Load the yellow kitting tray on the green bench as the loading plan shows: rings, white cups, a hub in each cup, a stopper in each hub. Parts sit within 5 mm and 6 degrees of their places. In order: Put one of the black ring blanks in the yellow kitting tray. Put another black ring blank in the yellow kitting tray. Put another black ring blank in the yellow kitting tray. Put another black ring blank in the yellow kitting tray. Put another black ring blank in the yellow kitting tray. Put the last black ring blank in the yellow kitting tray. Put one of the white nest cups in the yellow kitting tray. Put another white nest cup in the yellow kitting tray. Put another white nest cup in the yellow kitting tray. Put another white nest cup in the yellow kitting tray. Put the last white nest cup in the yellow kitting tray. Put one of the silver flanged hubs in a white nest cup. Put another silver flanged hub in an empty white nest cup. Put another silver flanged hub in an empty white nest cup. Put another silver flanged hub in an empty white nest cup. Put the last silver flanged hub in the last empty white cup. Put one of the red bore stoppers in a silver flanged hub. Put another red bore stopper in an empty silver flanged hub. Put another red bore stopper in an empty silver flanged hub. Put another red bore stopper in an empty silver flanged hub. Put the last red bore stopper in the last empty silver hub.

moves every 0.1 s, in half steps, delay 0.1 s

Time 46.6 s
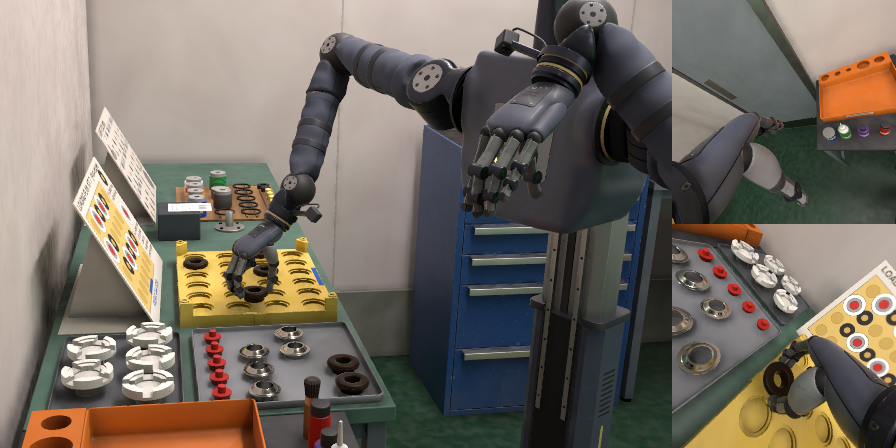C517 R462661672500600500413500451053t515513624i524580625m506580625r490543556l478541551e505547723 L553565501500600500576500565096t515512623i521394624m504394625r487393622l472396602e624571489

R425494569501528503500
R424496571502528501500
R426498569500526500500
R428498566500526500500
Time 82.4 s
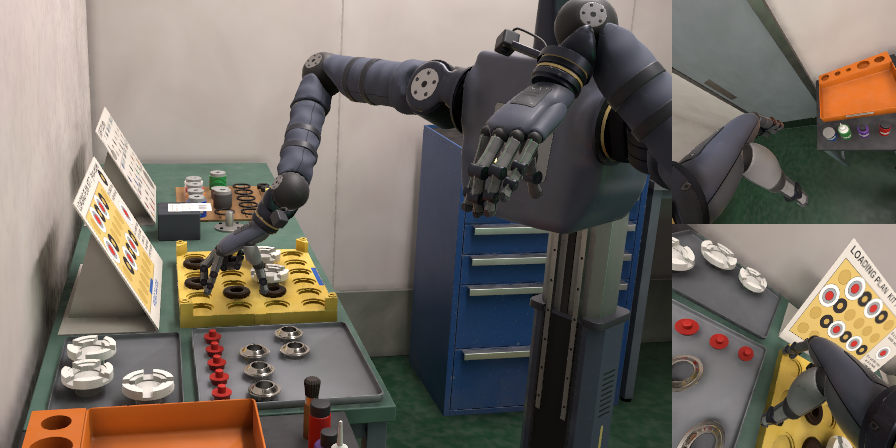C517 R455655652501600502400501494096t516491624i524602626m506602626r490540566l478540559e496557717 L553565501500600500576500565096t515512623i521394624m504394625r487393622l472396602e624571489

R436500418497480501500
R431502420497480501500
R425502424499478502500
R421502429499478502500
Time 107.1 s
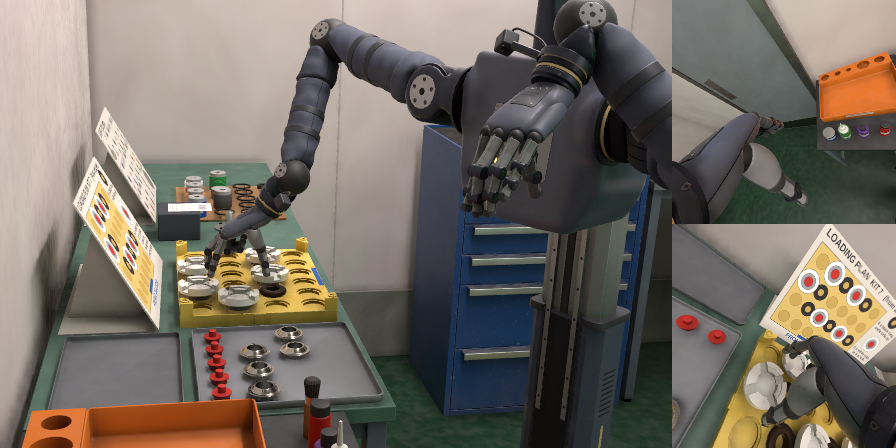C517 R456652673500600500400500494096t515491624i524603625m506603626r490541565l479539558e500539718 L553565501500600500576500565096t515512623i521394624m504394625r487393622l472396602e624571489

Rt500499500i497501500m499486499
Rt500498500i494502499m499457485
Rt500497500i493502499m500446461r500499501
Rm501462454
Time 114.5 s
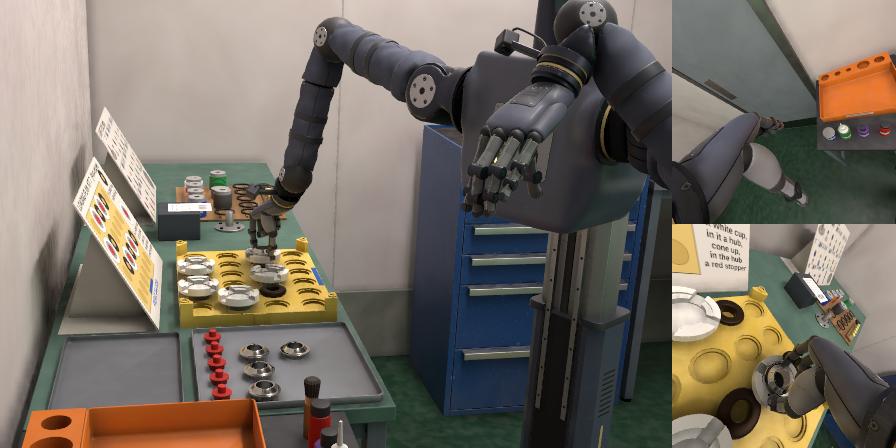C517 R463663740500600500438500579033t515514624i515578625m506545563r490543556l478542551e502539719 L553565501500600500576500565096t515512623i521394624m504394625r487393622l472396602e624571489

R502492501t500498500i500502500
R503486499t500497500i500503500
R501474498t500496500i500504500
R500466494t500496500i500505500m500499505r500498504l501498502
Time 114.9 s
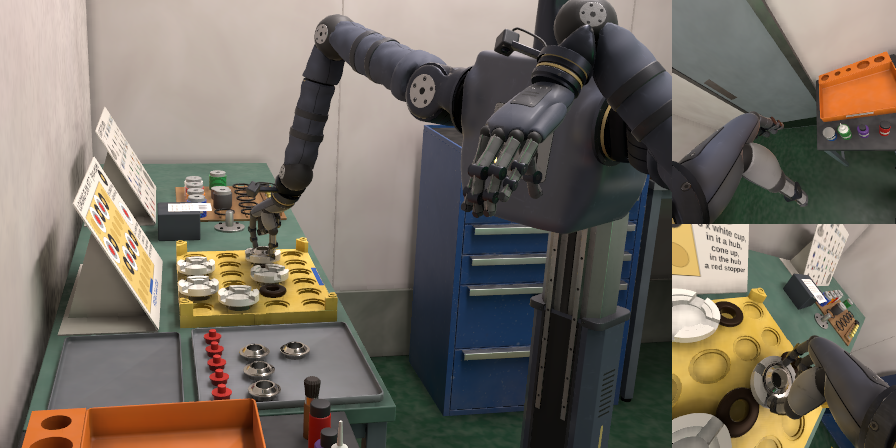C517 R463660740500600500438500579037t515511624i515581625m506545563r490543556l478542551e502537719 L553565501500600500576500565096t515512623i521394624m504394625r487393622l472396602e624571489

R508472464500494500500m500498507r500499503l500499503
R516482433501490498500t500498500i500503500m500498508r500498507l501498506
R521490411498488499500m500500506r500499504
R522498403498486499500l500500503
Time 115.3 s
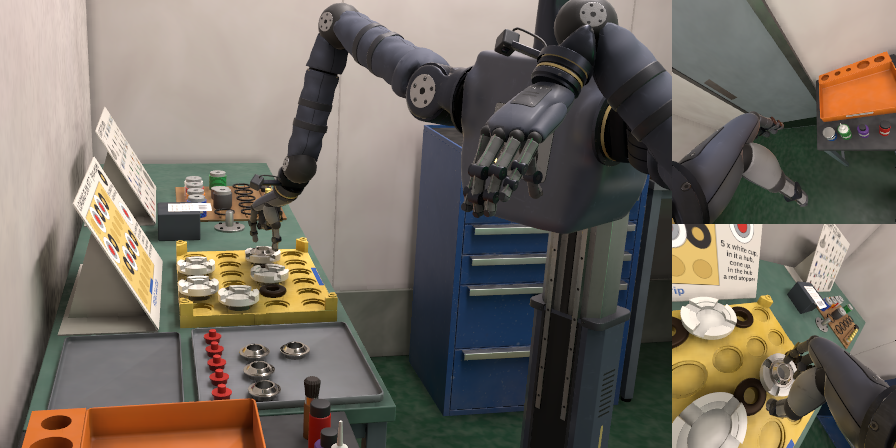C517 R465655730500600500435500576042t515508624i515586625m506543571r490541561l478540556e504531719 L553565501500600500576500565096t515512623i521394624m504394625r487393622l472396602e624571489

R522502399500484500500m500500502r500500502l500500502
R522504399500486500500m500500501
R522504399500486500500m500500501r500500502
R522504399500486500500r500500502l501500501
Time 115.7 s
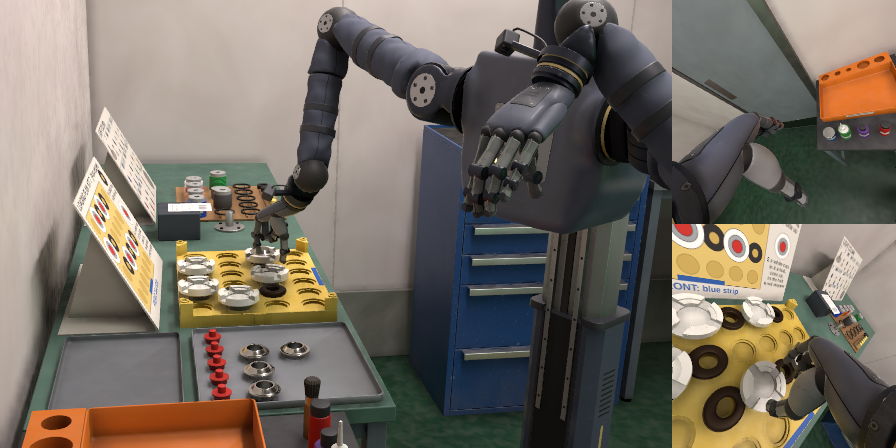C517 R470655708500600500427500568043t515507624i515586625m506543574r490541564l478539559e503533719 L553565501500600500576500565096t515512623i521394624m504394625r487393622l472396602e624571489

R522506397498486499500
R522506399498486499500
R524506399500486500500
R524508399500484500500
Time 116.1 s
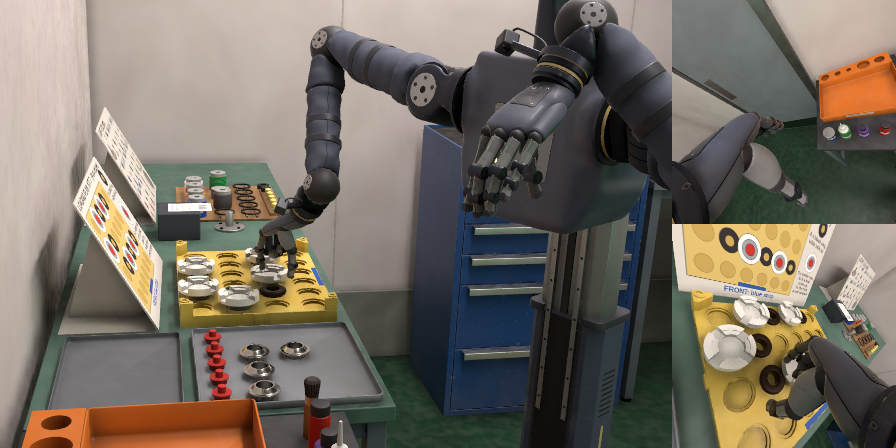C517 R475656685500600500420500560043t515507624i515586625m506544574r490541566l479539559e500543719 L553565501500600500576500565096t515512623i521394624m504394625r487393622l472396602e624571489

R524508399498484499500
R522508399500486500500
R522508399500486500500
R524510399500486500500
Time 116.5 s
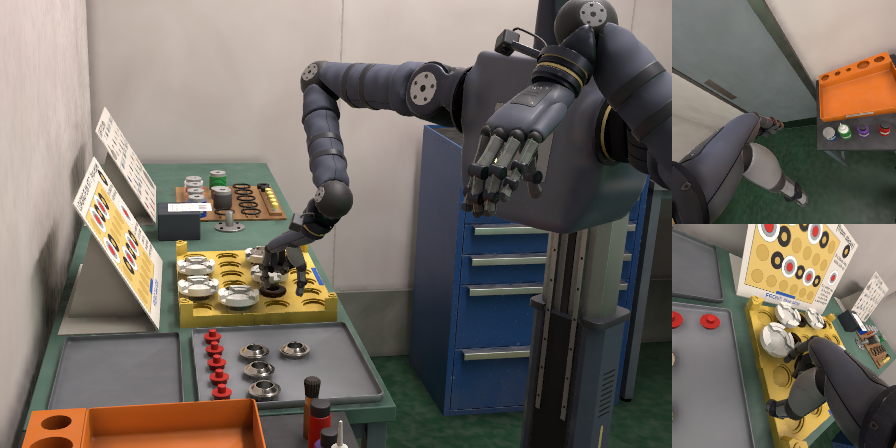C517 R480658663500600500414500550043t515507624i515586625m506544574r490541566l479539559e495561716 L553565501500600500576500565096t515512623i521394624m504394625r487393622l472396602e624571489

R524512399500486500500
R522512399497486501500
R519512404497486501500
R520514413500488500500
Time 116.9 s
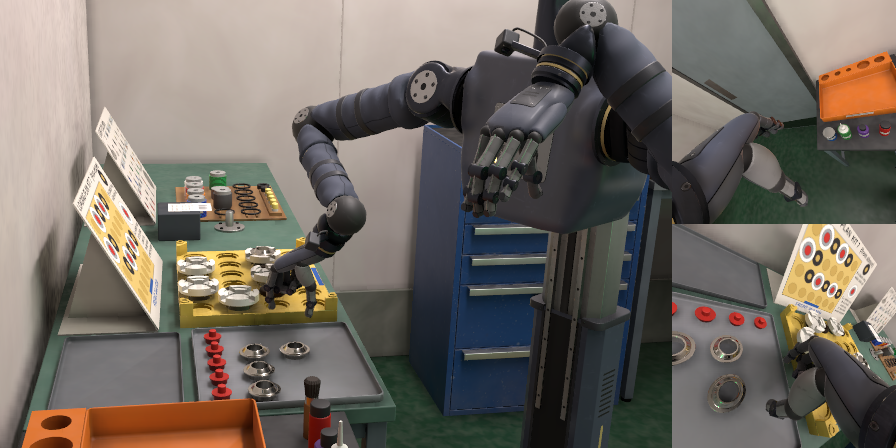C517 R485660641500600500409500541043t515507624i515586625m506544574r490541566l479539559e492584707 L553565501500600500576500565096t515512623i521394624m504394625r487393622l472396602e624571489

R516518429500490500500
R511518451500492500500
R506510474
hold
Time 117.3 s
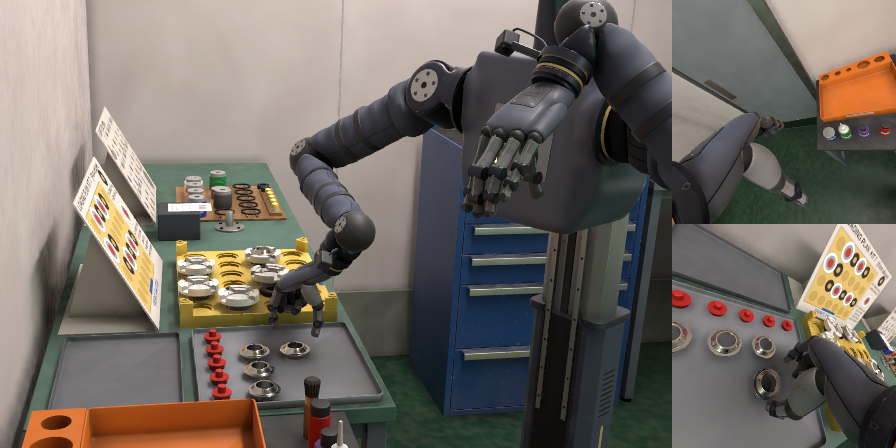C517 R487663627500600500406500534043t515507624i515586625m506544574r490541566l479539559e491598695 L553565501500600500576500565096t515512623i521394624m504394625r487393622l472396602e624571489

hold
hold
R500522500
R500544500
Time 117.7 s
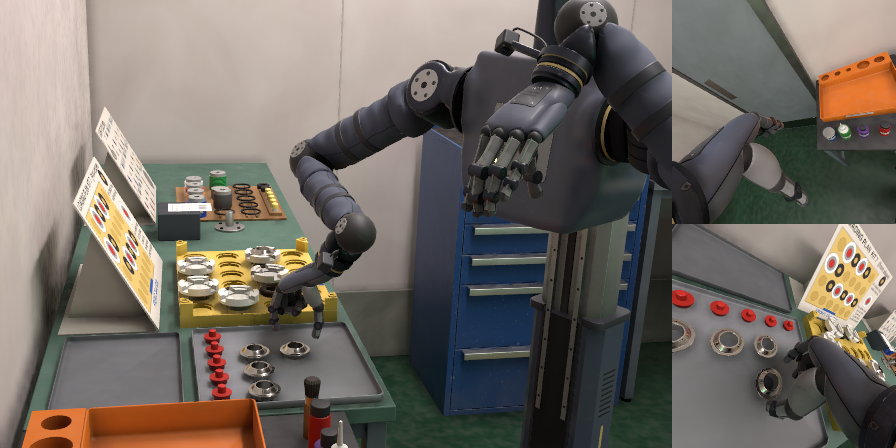C517 R487664627500600500406500534043t515507624i515586625m506544574r490541566l479539559e492599694 L553565501500600500576500565096t515512623i521394624m504394625r487393622l472396602e624571489

R499542502
R499530502t500504500i500496500e502506494
R502518501t500512500i500488500
R501508498t500512500i500488500
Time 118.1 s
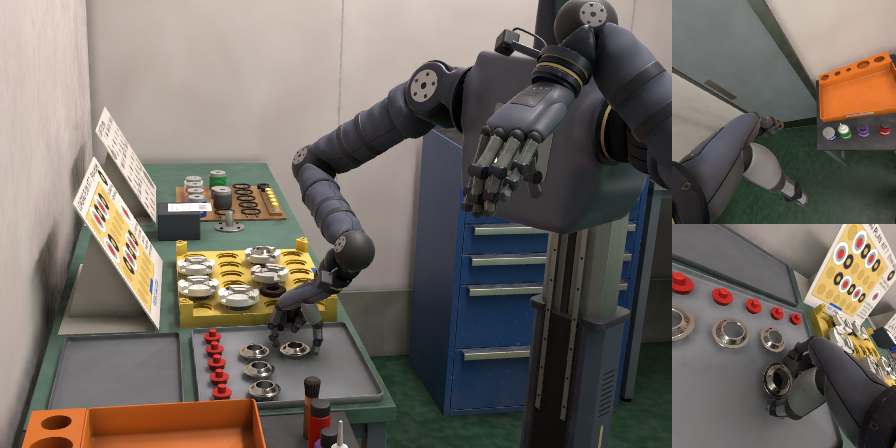C517 R487672627500600500406500534039t515510624i515584625m506544574r490541566l479539559e493602693 L553565501500600500576500565096t515512623i521394624m504394625r487393622l472396602e624571489

R500502500t500502500i500498500
Rt500505499i501495499m500500498r500500498l500500498
Rt501507499i502493499m500500497r500500497
Rt501509499i501491499m500500497r500500497l501500497
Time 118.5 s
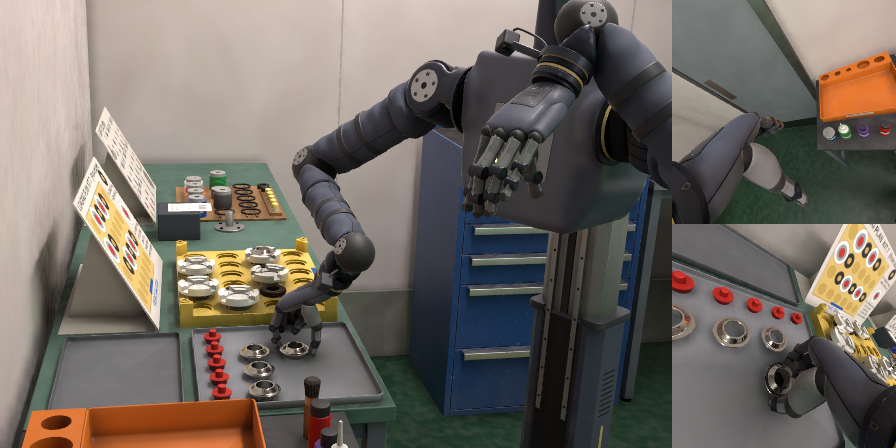C517 R487673627500600500406500534032t515514624i515579625m506544573r490541565l479539558e493602693 L553565501500600500576500565096t515512623i521394624m504394625r487393622l472396602e624571489

Ri501491499m500500497r500500497
R500498500m500500497r500500497l501500498
R500484500m500500497r500500497l500500498
R498466504m500500497r500500497l500500498
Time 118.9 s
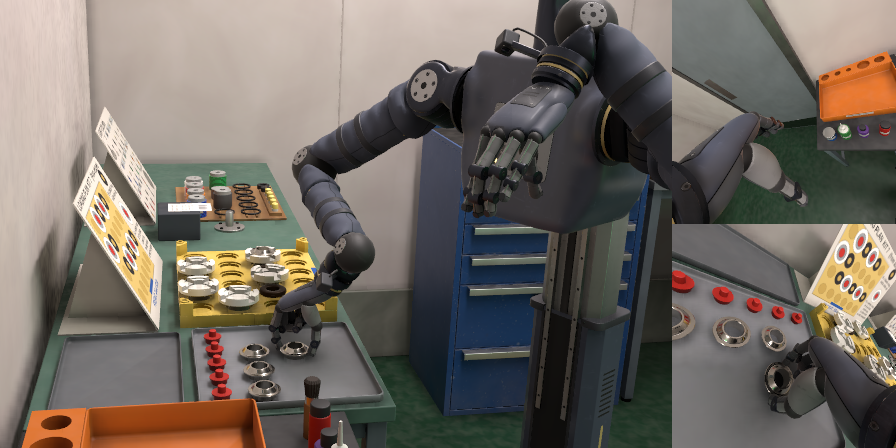C517 R488672627500600500406500534032t515515624i515579625m506544569r490541561l479539556e493602693 L553565501500600500576500565096t515512623i521394624m504394625r487393622l472396602e624571489

R484454524500502500500
R469452546500504500500m500500497r500501497l500501498
R455460568500506500500
R445470583500508500500m500500497l500501498
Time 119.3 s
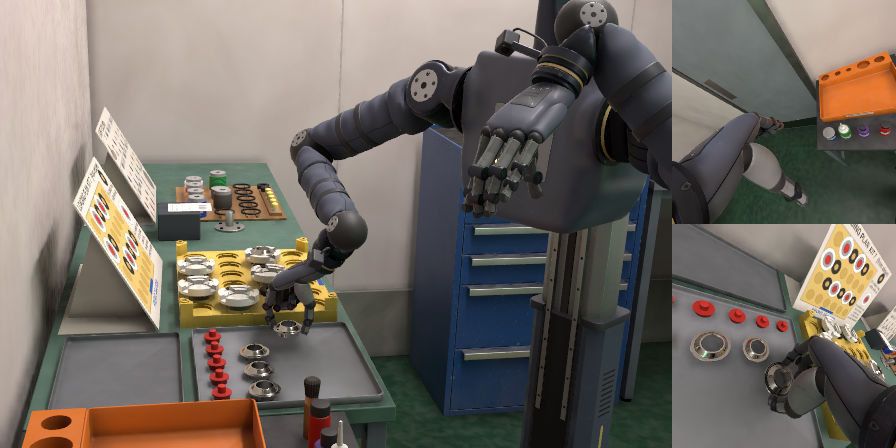C517 R483663634500600500407500536032t515515624i515579625m506544566r490541558l479540553e492594699 L553565501500600500576500565096t515512623i521394624m504394625r487393622l472396602e624571489

R440476590500510500500
R439478592500510500500t501509499m500501498r499501499l500501499
R440480590500510500500
R438482589500510500500
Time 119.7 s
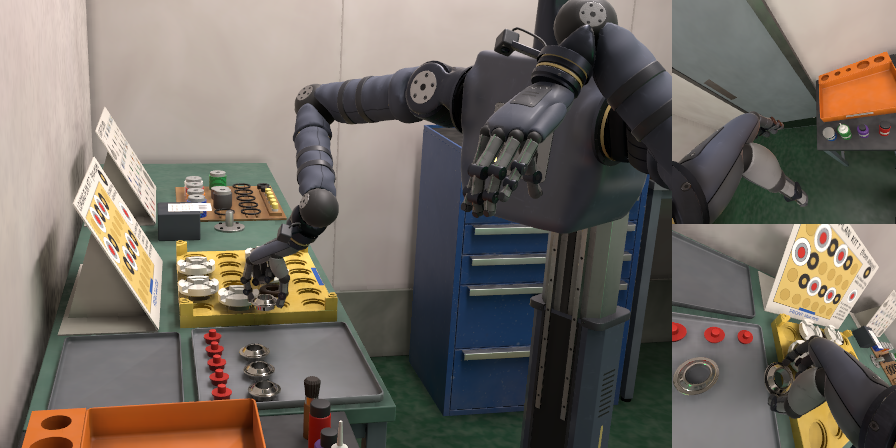C517 R470658654500600500410500543032t515515624i515579625m506544563r490542556l478541551e493573712 L553565501500600500576500565096t515512623i521394624m504394625r487393622l472396602e624571489

R439484592500510500500
R439486592500508500500
R439488592500508500500
R439488592502510501500
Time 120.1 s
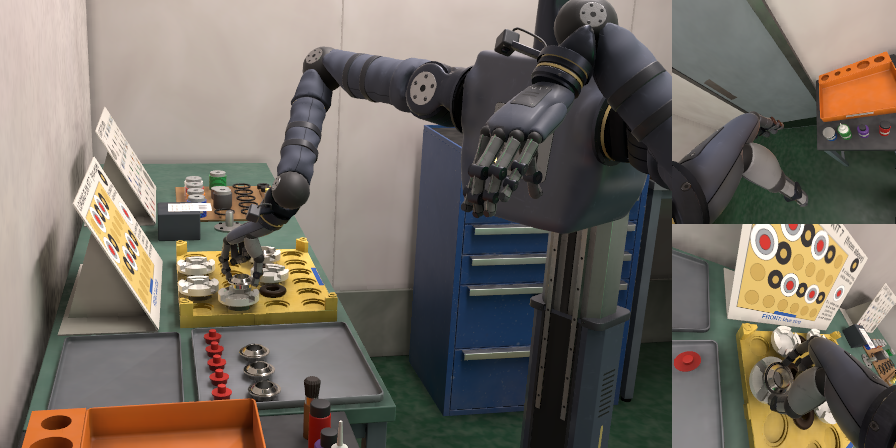C517 R456655674501600500413501549032t515515624i515579625m506545562r490542556l478541551e496554717 L553565501500600500576500565096t515512623i521394624m504394625r487393622l472396602e624571489

R440488590502510501500e516464509
R440490590500510500500
R439492592499510502500
R439496592500508500500
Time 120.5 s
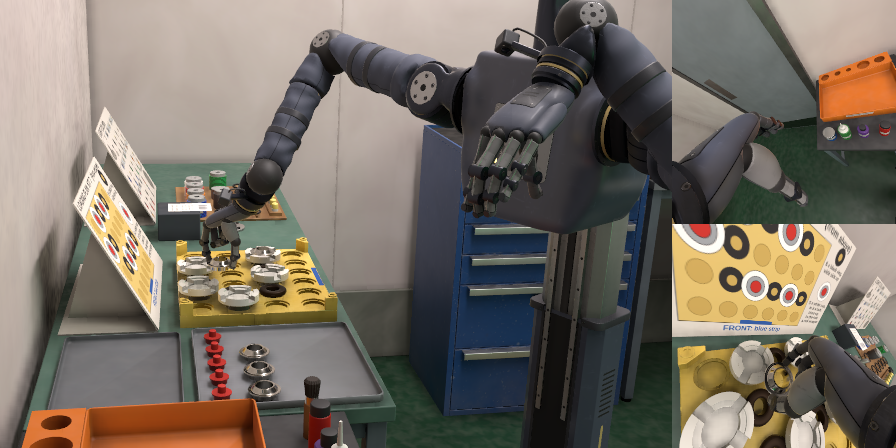C517 R443653694501600500417501555032t515515624i515579625m506545562r490542556l478541551e500545719 L553565501500600500576500565096t515512623i521394624m504394625r487393622l472396602e624571489

R441498586500508500500
R446502580502508501500
R460510561502506501500
R472514543501504503500
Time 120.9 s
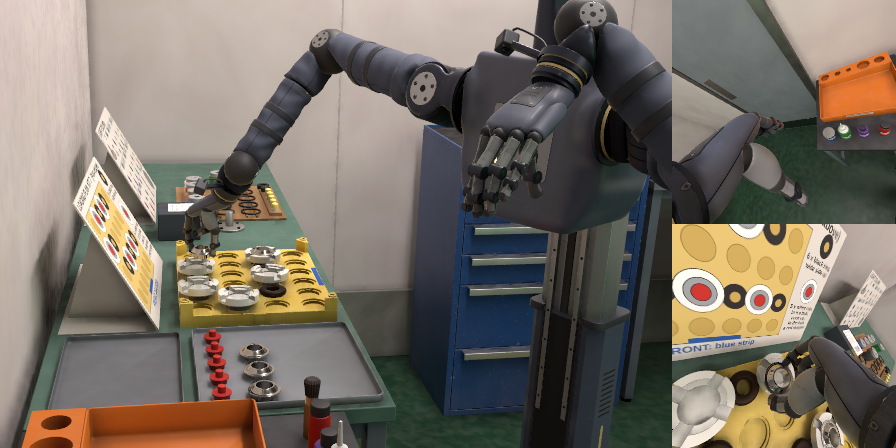C517 R430654712501600500420501560032t515515624i515579625m506545562r490542556l478541551e500545719 L553565501500600500576500565096t515512623i521394624m504394625r487393622l472396602e624571489

R485510522
R497504507500502500500
hold
hold
